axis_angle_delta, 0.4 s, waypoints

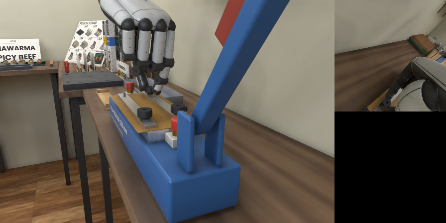R 574 -28 103, 2 1 -100, 41 -91 0, 6, tips 21 47 176, 23 85 178, 9 64 89, -14 61 79, -32 59 72. Base. Camera 411 -507 205, 37 88 -31, 92 -39 0

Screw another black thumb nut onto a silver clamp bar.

position: 0.1 0.1 -0.1; rotation: -0.02 0.06 -1.00 19.1; gripper: 0.0; thumb: 0.2 0.9 -0.2; index: 0.1 -1.1 -0.3; middle: 0.0 -0.1 0.0; ring: 0.0 0.0 0.0; little: 0.0 0.0 0.0
base: 0.0 0.0 0.0
